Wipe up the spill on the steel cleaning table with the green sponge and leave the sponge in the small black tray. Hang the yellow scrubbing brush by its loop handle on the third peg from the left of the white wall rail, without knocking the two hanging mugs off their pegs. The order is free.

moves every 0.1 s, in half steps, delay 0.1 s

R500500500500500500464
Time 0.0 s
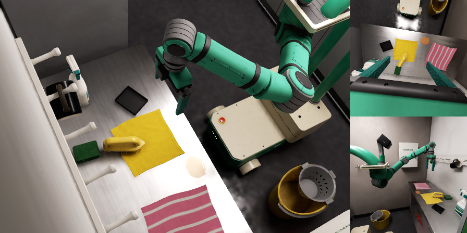C564 R520756392500600500547500412128e606728384

R486514498
R466536495499502504500
R448558492498504506500
R439572487496504505500
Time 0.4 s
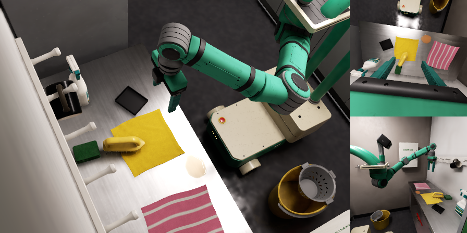C564 R515761391499600499546500411092e604731384

R432580485496504507500e465540499
R429580486498504508500e469540500
R431580487498504508500e466542501
R429580488496504507500
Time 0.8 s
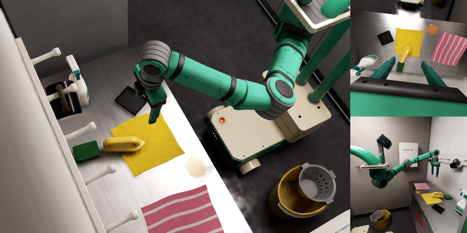C564 R498780388494600498543500410092e594742384

R429580486495504509500
R427580486495504509500
R430580484495504509500e464542509
R429578486497504510500e463540513
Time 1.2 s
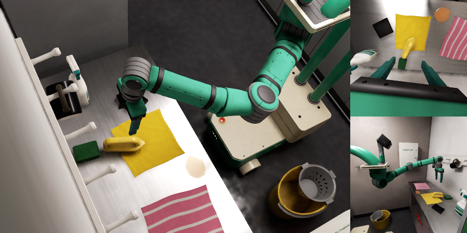C564 R485796386490599496541500409092e587750385

R432578485497504510500e463542514
R429580486495504509500
R429582486495504509500
R429580486496504507500
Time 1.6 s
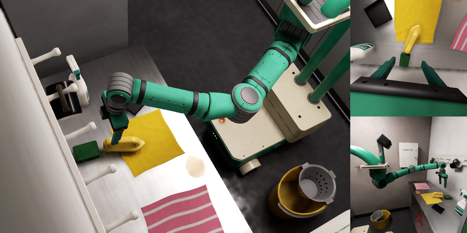C564 R470813383484599494538500407092e578759389

R429580486496504507500
R427580488495504509500e452540537
R435572488495502509500e456534538
R445560489496502507500e461530535
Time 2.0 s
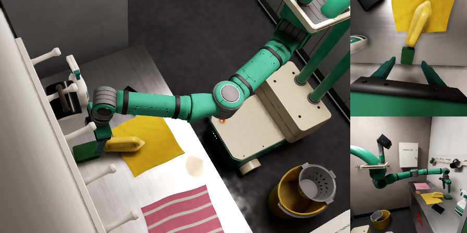C564 R455830380479598492535500406092e567769396

R461544491498502506500
R475524493
R488510497
hold
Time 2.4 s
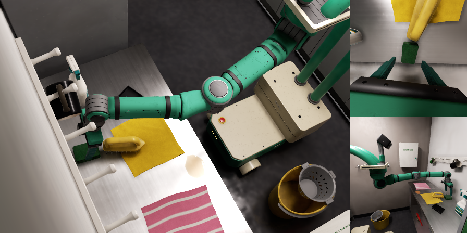C564 R448838378477597492534500406092e560774403

R498500499498500501500
hold
hold
R500516500
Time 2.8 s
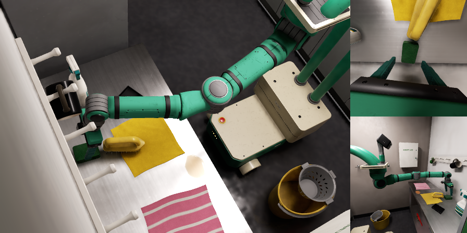C564 R447839378476597491534499406092e560774403

R500542500
R500560500
R500564500
R500552500
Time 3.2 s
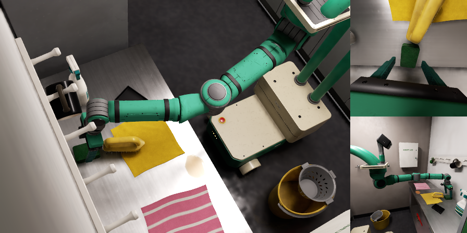C564 R447848378476597491534500406092e560778403

R500536500
R501516498
R501506498
hold
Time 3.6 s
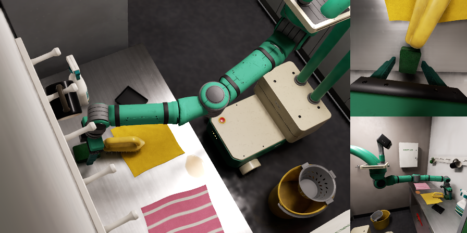C564 R447855378476597491534500406092e560783404

R499500502500500500460
R499500502500500500460
R500500500500500500475
hold
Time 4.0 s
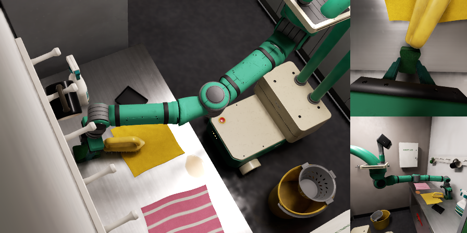C564 R447854378476597491534499406048e560783404

R501496498
R501468498499500504500e513478485
R501436496498500508500
R502408494497500510500
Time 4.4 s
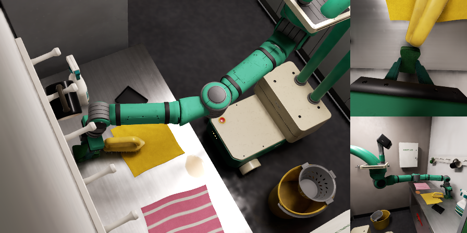C564 R447850378474596490534499406048e561781402

R499400498498500508500
R499404496498500508500e517452482
R499424498498500508500e516460486
R501450496
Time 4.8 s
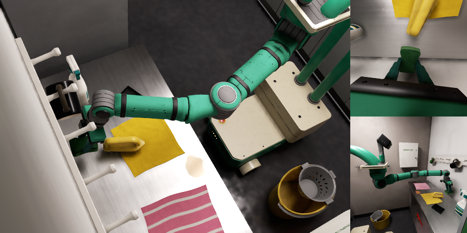C564 R447830377468594488534500406048e566772397

R498472499
hold
R500496500499500502500
hold
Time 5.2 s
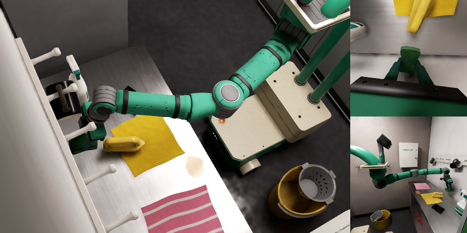C564 R447825377467594488534500406048e567768396

hold
R500502500
R509500498501502498500
R536498498501504498500
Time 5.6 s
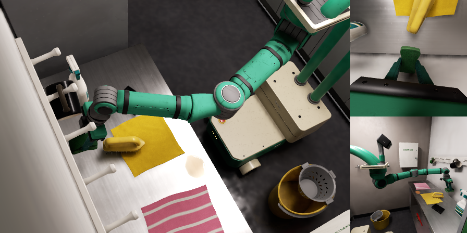C564 R448825377466593488534500406048e568769396

R566494496501508498500
R592492490501512498500e591498434
R604492492501514498500e603496435
R611492490501514496500e606500440
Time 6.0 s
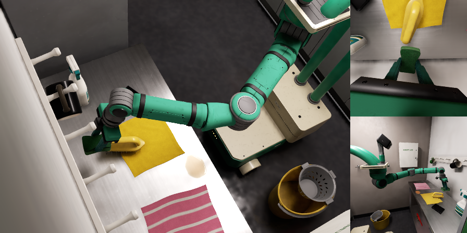C564 R463823376467594489528499404048e580769386

R610494493504514495500e601502449
R612494494504514495500e601502458
R612494494501516496500e603504465
R614496494501516496500e602506468
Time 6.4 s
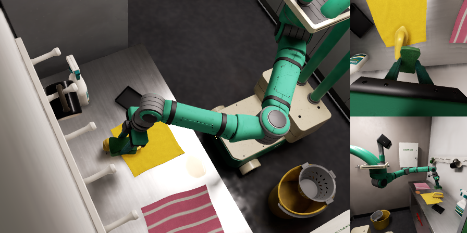C564 R486822374468594493518499402048e603769375

R613500496502514494500e602508477
R611508498504514495500e599510482
R610518500504516495500e599516486
R610528500502516494500e600522493
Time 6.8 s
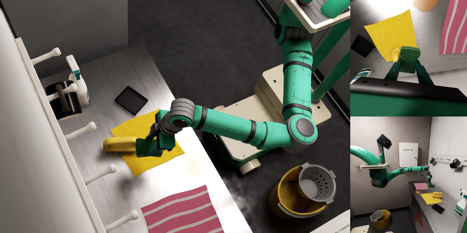C564 R510823373469595497507499400048e625771369

R605536502501516496500e596528498
R600546505501516496500e593532501
R598554507502514494500e590536506
R593560509502514494500e584538511
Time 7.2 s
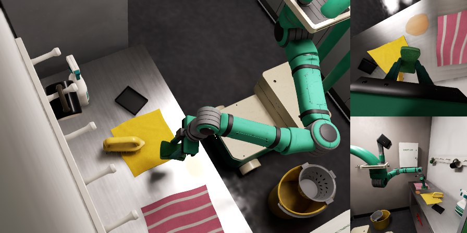C564 R533831374471596500495499400048e647777369

R589564510501514496500e581540514
R578566509501512496500e574540519
R567566506501510496500e559540519
R541564503e537536515
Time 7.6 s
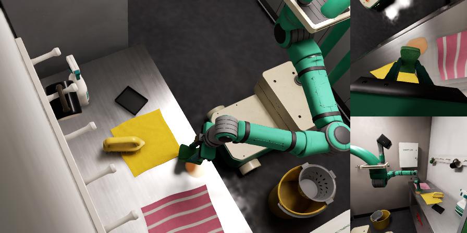C564 R551845376474596503486499401048e664785372

R517556499501504498500
R503540488
R498524477
R495512465
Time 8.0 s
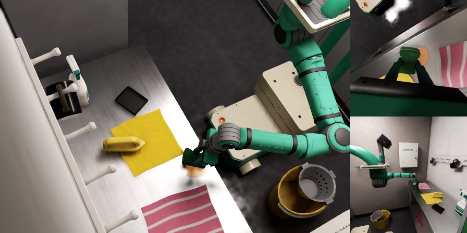C564 R554855375475597504483500401048e669792374

R492508460
R492506456
R492504456
R495504457
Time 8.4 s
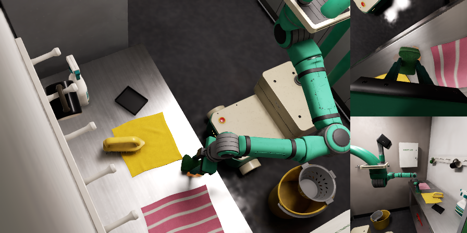C564 R553856367475597505483501401048e668793374

R503504461e499492498
R517504476
R527504491
R523504513
